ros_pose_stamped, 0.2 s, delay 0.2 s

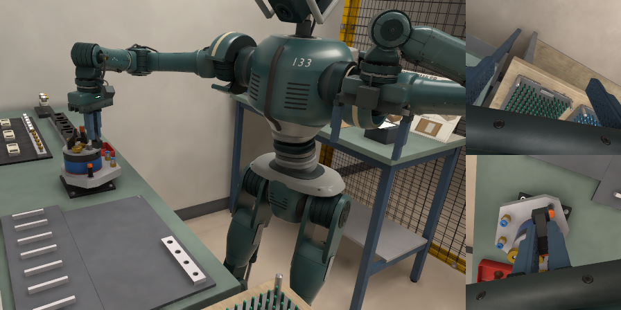R 424 -375 179, 0 0 -100, 97 23 0, 11. L 253 291 302, 0 0 -100, 0 100 0, 110. Base. Camera 934 519 536, -72 -58 -38, -64 76 6
right_pose: {position: {x: 0.4240, y: -0.3751, z: 0.1793}, orientation: {x: -0.619, y: -0.785, z: -0.001, w: 0.001}}
right_gripper: {position: 0.0112}
left_pose: {position: {x: 0.2528, y: 0.2907, z: 0.3018}, orientation: {x: -0.001, y: 1.000, z: -0.001, w: 0.000}}
left_gripper: {position: 0.1100}
base: {forward: 0.0000, left: 0.0000, turn_left: 0.000}

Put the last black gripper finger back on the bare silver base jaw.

right_pose: {position: {x: 0.4137, y: -0.4406, z: 0.1830}, orientation: {x: -0.620, y: -0.785, z: 0.001, w: 0.001}}
right_gripper: {position: 0.0002}
left_pose: {position: {x: 0.2529, y: 0.2909, z: 0.3018}, orientation: {x: -0.001, y: 1.000, z: -0.001, w: 0.000}}
base: {forward: 0.0000, left: 0.0001, turn_left: 0.000}
